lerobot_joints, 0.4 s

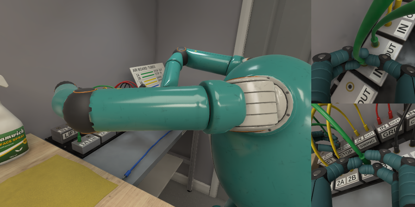R joints 116 30 -100 115 -152 94 56, 544 29 976, 92 0 -40, -16 -91 -39, 0, tips 0 -10 130, 12 10 133, -12 0 127. L joints 91 53 -71 66 -77 40 -132, 727 133 931, 50 -52 -70, -85 -46 -27, 0, tips 0 11 129, 12 0 128, -12 -11 131. Torso joints 442. Base. Camera 62 621 1262, 44 -83 -33, -88 -48 3
{"right_j1.pos": 115.6, "right_j2.pos": 29.9, "right_j3.pos": -99.6, "right_j4.pos": 114.6, "right_j5.pos": -151.9, "right_j6.pos": 94.1, "right_j7.pos": 55.7, "right_grip.pos": 0, "right_thumb_x.pos": 0.0, "right_thumb_y.pos": -9.7, "right_thumb_z.pos": 130.4, "right_index_x.pos": 11.5, "right_index_y.pos": 10.1, "right_index_z.pos": 132.5, "right_middle_x.pos": -11.5, "right_middle_y.pos": -0.1, "right_middle_z.pos": 127.2, "left_j1.pos": 91.4, "left_j2.pos": 52.8, "left_j3.pos": -71.3, "left_j4.pos": 66.2, "left_j5.pos": -77.2, "left_j6.pos": 40.1, "left_j7.pos": -132.2, "left_grip.pos": 0, "left_thumb_x.pos": 0.0, "left_thumb_y.pos": 10.6, "left_thumb_z.pos": 128.9, "left_index_x.pos": 11.5, "left_index_y.pos": 0.1, "left_index_z.pos": 128.2, "left_middle_x.pos": -11.5, "left_middle_y.pos": -11.5, "left_middle_z.pos": 130.5, "t1.pos": 441.8, "forward.pos": 0.0, "left.pos": 0.0, "turn_left.pos": 0.0}

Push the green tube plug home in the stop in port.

{"right_j1.pos": 115.6, "right_j2.pos": 29.9, "right_j3.pos": -99.6, "right_j4.pos": 114.4, "right_j5.pos": -151.9, "right_j6.pos": 93.9, "right_j7.pos": 55.6, "right_grip.pos": 0, "right_thumb_x.pos": 0.0, "right_thumb_y.pos": 2.3, "right_thumb_z.pos": 121.4, "right_index_x.pos": 11.5, "right_index_y.pos": -4.9, "right_index_z.pos": 123.5, "right_middle_x.pos": -11.5, "right_middle_y.pos": -4.1, "right_middle_z.pos": 125.1, "left_j1.pos": 90.2, "left_j2.pos": 51.9, "left_j3.pos": -71.2, "left_j4.pos": 65.0, "left_j5.pos": -77.1, "left_j6.pos": 39.4, "left_j7.pos": -133.5, "left_grip.pos": 0, "left_thumb_x.pos": 0.0, "left_thumb_y.pos": -3.9, "left_thumb_z.pos": 118.7, "left_index_x.pos": 11.5, "left_index_y.pos": 8.9, "left_index_z.pos": 122.9, "left_middle_x.pos": -11.5, "left_middle_y.pos": 3.3, "left_middle_z.pos": 122.5, "t1.pos": 441.3, "forward.pos": -0.1, "left.pos": -0.2, "turn_left.pos": 0.0}
